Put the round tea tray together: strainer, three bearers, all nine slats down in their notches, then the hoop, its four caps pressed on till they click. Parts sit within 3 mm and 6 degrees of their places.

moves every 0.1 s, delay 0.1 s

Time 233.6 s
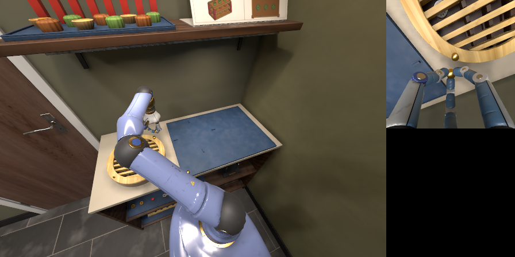C547 R445643383500600501425499566011t500487646i512507647m488507646e455580301

B500547500
B500550500
B500552500
B500552500
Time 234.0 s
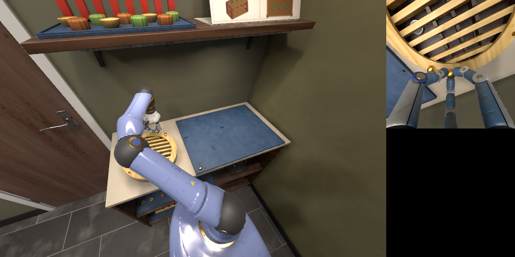C547 R445643383500600501425499566011t500487646i513507647m488507646e455580301

B500550500
B500548499
B500545500
B500538500
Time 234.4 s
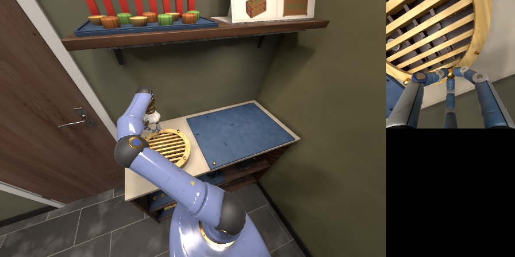C547 R446643383500600501425499566011t500487646i513507647m488507646e456580301

B500532500
B500526500
B500518500
B500509500
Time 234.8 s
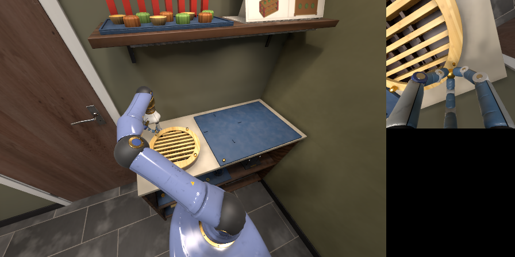C547 R446643383500600501425499566011t500487646i513507647m488507646e457580302

hold
hold
hold
R500501500
R503506501
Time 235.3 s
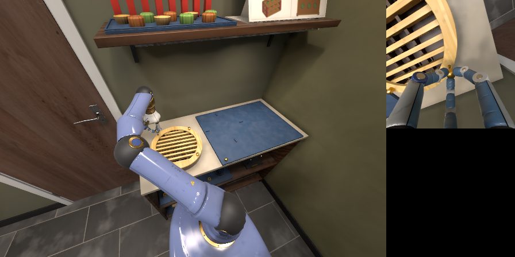C547 R445643383500600501425499566011t500487646i513507647m488507646e458580302

R505512501
R503513501
R501511500t500510496i485493491
R500507500
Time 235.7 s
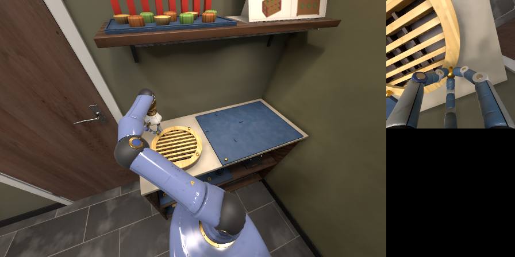C547 R447647383500600501425499566011t500487646i512507647m488507646e457582302

R500504500
R500502499
hold
R501500500
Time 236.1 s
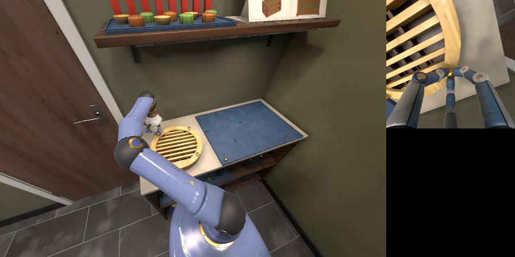C547 R447649383500600501425499566011t500487647i512507646m488507646e457582302

hold
hold
hold
R500502500501501499500t500515492i478489486m521489486
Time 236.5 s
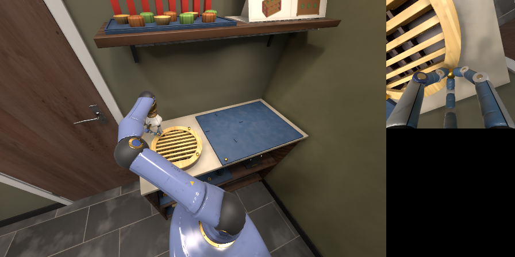C547 R447649383500600501425499566011t500487647i512507646m488507646e457582302

R500505500502501498500t500520488i473485480m526485480
R500506500502500499500t500521488i472485480m527485480
R501506501
R501506501i472485479m526486481
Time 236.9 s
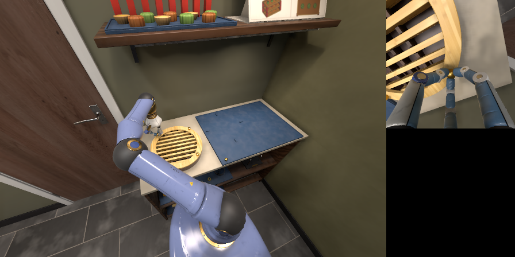C547 R447651383501600503425498566010t500488646i512507646m489507645e456583301

R500508501
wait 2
R501503501
R501502501i473484480m525488482
hold
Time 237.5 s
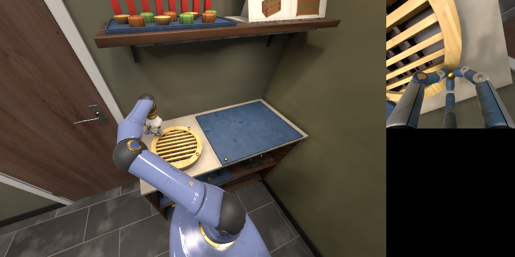C547 R447651383501600503425498566010t500488646i512507646m489506645e456583301

hold
Rt500515492i478487486m520492488
R501501501t500511494i483490490m515494492
Rt500508496i486492493m512496495
R501500500t500507497i488493494m509498496
R501499500t500505498i490494495m508499497
R500498501t500504498i491494495m507499497
R500497501i492495496m506499498
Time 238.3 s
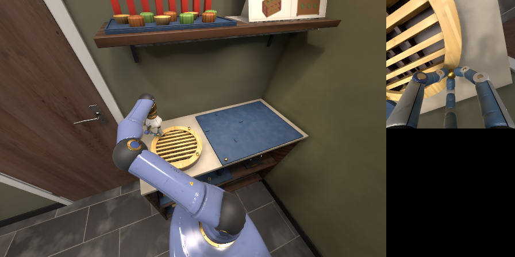C547 R447651383501600503425499566012t500487647i513508647m488507646e456583301

Rt500504498m505499498
R501498500i492496496m504499498
R501498500t500504498i493496496e498503499
Rm504499499
Ri493496497m503499499
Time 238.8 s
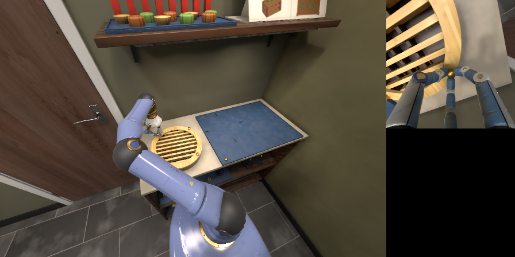C547 R447651383501600503425499566013t500486647i514508647m488508646e456583301

Rt500503499
hold
Rt500502499i495497497m502499499
Rt500501499i498499499m501500499
Rt500499500i501500500m499500500
Rt500499500i501501500m499501500
Rt500498500i501501500m498501500
Rt500497500i502501500m497502500
Rt500494500i504503499m495503500
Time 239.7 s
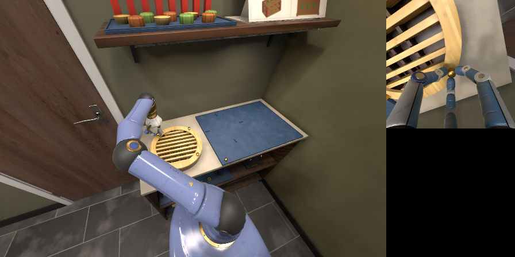C547 R447650383501600503425499566018t500484647i517509648m486509646e456583301

Rt500494500m495502500
Ri502501499
hold
R500498500
R500491500
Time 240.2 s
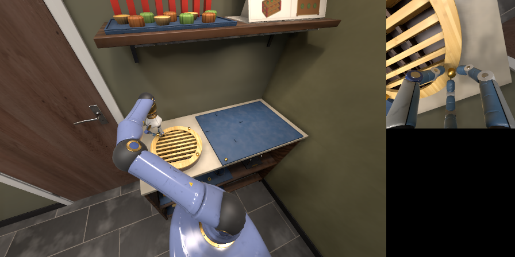C547 R447650383501600503425499566028t500478647i519511646m481511646e456583301

R504483499
R517479494
R532479488
R544484483e505479483
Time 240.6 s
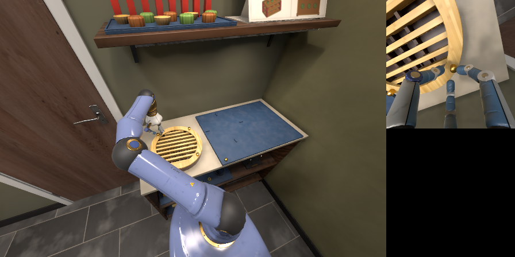C547 R451644382501600503425498566028t500478647i519511646m481511646e458577298

R550491481e505481484
R553496480e507482486
R553497480e508482489
R553498480499500499500e509483492
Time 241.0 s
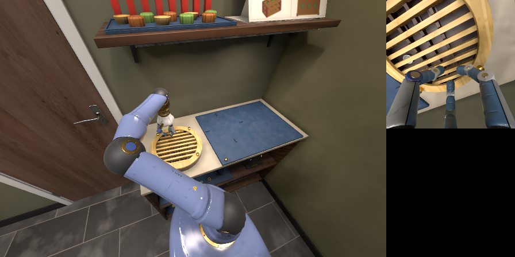C547 R471640374500600503425498566028t500478647i519511646m481511646e460569291

R554499480e510484495
R554500480e511485497
R554500479499500499500e512485499
R553500480e513486502
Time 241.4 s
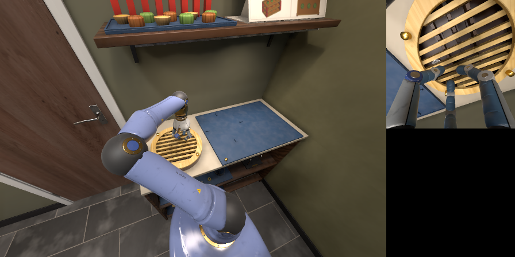C547 R493640366500600503425498566028t500478647i519511646m481511646e465562290

R553500480499500499500e514487505
R553500481e516487507
R554500481499500499500e518487510
R553501480e519488512
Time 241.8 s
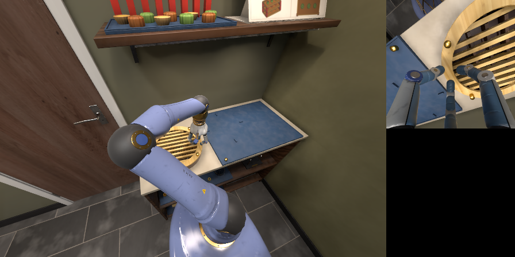C547 R515640358499600502425498566028t500478647i519511646m481511646e472555292

R552503479e520488513
R552506480499500499500e523489516
R551509481e525490520
R547517483e526493524
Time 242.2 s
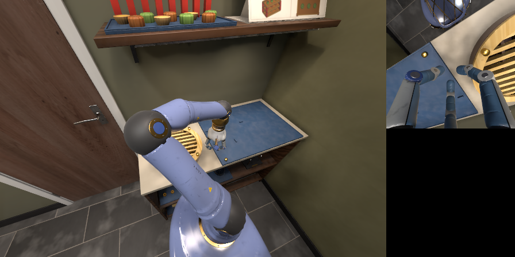C547 R536642349499600501425498566028t500478647i519511646m481511646e482550298

R540525485e527496526
R526528491499501499500e519501524
R512525496e510505519
R503515499500500499500
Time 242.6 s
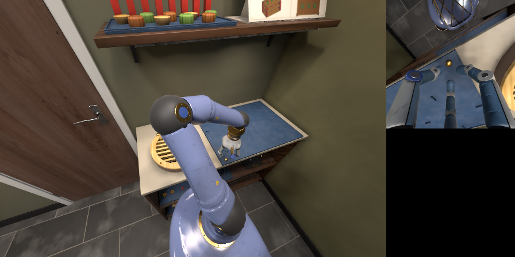C547 R550652344499600500425499566028t500478647i519511646m481511646e490550308

R501506500
hold
hold
hold
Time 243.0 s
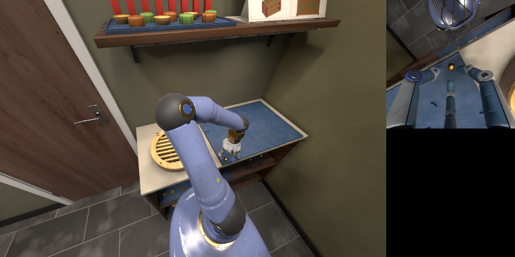C547 R550654344500600501425499566028t500478647i519511646m481511646e491550309

R500507500
R499514500
R500516500
R500513499
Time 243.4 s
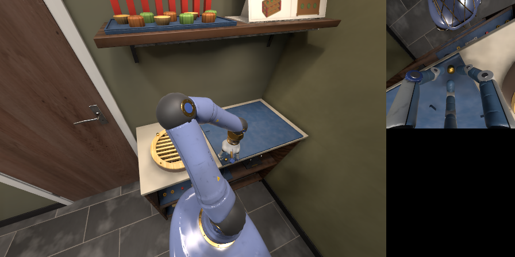C547 R550659344500600500425499566028t500478647i519511646m481511646e492551311

R500508499
hold
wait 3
Rt500505500i496498500m504498500
hold
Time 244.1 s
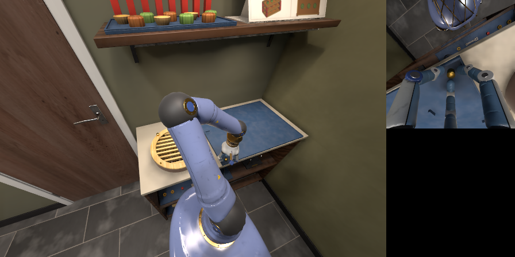C547 R550661344500600500425500566028t500478647i519511646m481511646e492551312

Rt500506500i496498500m504498500
Rt500505500i496498500m504498500
Rt500505500i496498500m504498500
Rt500505500i496498500m504497500
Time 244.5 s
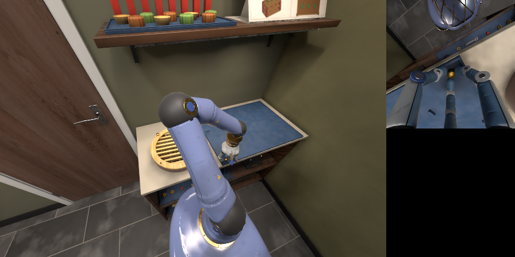C547 R550661344500600501425499566016t500485647i515508647m486508647e492551312

Rt500501500i500501500m504497500
Rt500504497i495497497m505497497
Rt500508495i490494494m510495494
Ri489494494
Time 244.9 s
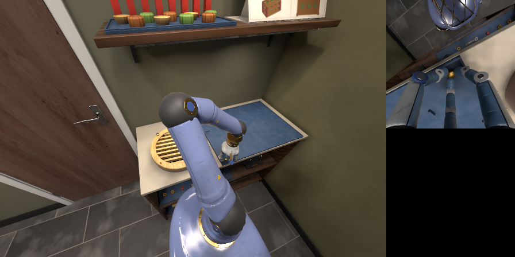C547 R550661344500600501425499566013t500487646i514508646m488507646e493551312

R501500500i490494495
Rt500507497m508495495
hold
hold
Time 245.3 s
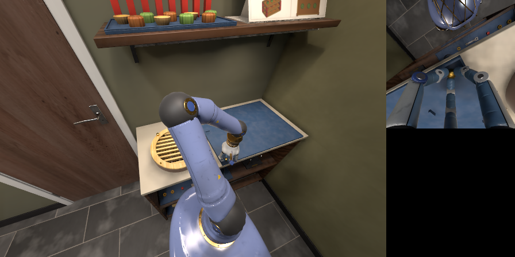C547 R550661344500600501425499566012t500487646i513507646m488507646e493551312

R499493500e495500495
R498484500e493497489
R494472499e490493479
R488464498t500509496i489494494m510495495e485491470
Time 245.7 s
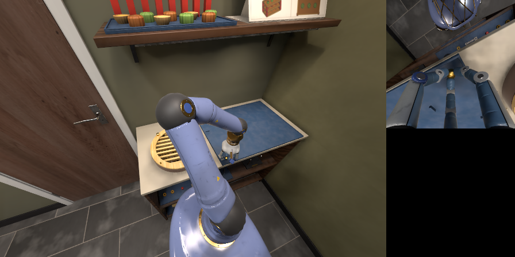C547 R549655344500600501425499566012t500487646i513507646m488507646e490550308

R474464497i487493493m511494494e477495462
R462469496t500510495i486492492m512493493e470501459
R453477495e466507459
R448485494e467511460
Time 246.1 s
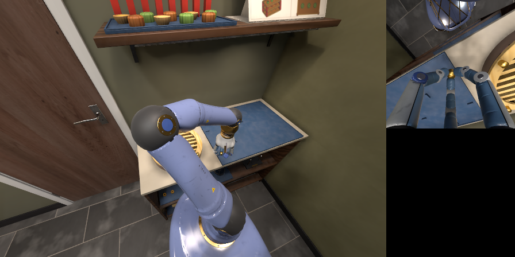C547 R535641342500600501425499566012t500487646i513507646m488507646e479550291

R446491494m513493493e470514461
R446495495e475515463
R445498494e478516465
R445500494e481516466
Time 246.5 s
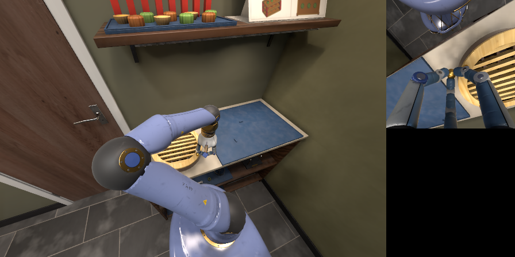C547 R513639340501600501425500566011t500487646i513507646m488507646e467557275

R445501493e484516468
R445501493e487516469
R445501493e490515472
R446501493e492515475
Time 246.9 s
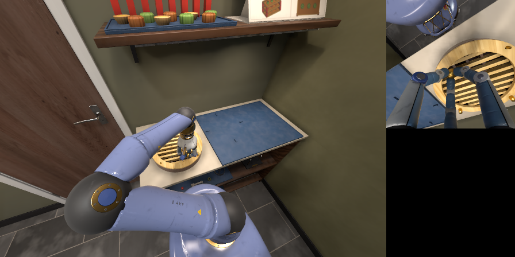C547 R490639338501600501425500566011t500487646i513507646m488507646e461564262

R446502493e492515478
R445503494e493514481
R446505494e494513486
R451507494e494513489
